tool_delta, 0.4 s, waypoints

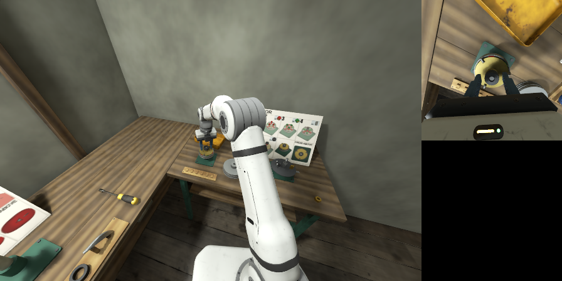R -27 563 626, -1 100 0, 96 1 28, 47. Base. Camera 662, 0 63 77, 100 0 0

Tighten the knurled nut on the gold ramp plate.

R500500499500500500453 B500500500
